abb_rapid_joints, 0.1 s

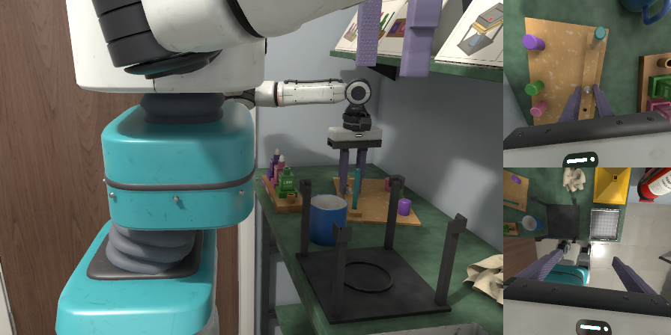R joints 103 32 -57 122 -57 115 -79, 277 -126 400, 0 0 -100, 0 -100 0, 128. L joints 21 54 -24 95 57 -94 -66, 426 411 34, 0 0 -100, -100 -10 0, 30. Torso joints 403. Base. Camera 101 -575 427, 6 95 -32, 100 -6 1
T_ROB_R: MoveAbsJ [103.3,31.9,-57.4,121.9,-56.7,115.4,-78.9], vmax, fine, tool0;
T_ROB_R: g_MoveTo 128.0;
T_ROB_L: MoveAbsJ [21.4,54.4,-23.9,95.3,57.3,-94.3,-66.2], vmax, fine, tool0;
T_ROB_L: g_MoveTo 30.0;
Set_torso [403.3];
Set_base [0.0,0.0,0.0];

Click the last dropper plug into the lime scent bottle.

T_ROB_L: MoveAbsJ [21.3,54.6,-23.8,95.6,57.5,-94.4,-66.1], vmax, fine, tool0;
T_ROB_L: g_MoveTo 0.0;
